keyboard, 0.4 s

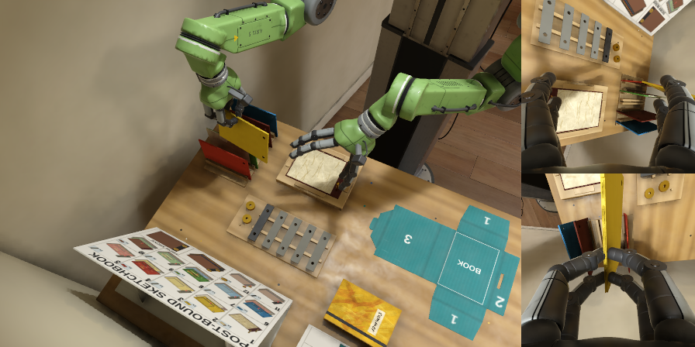R -146 776 556, 5 100 6, -58 7 -81, 0, tips 18 -7 145, 18 6 144, -18 6 144, -18 -7 145. L 62 835 440, -64 75 -17, -76 -58 29, 126, tips 18 74 147, 18 -74 147, -18 -74 147, -18 74 147. Base. Camera 1014, -8 89 45, 100 9 0

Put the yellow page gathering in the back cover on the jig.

R> d10 s19 i1 e2 l1 L> a13 w1 q7 j12
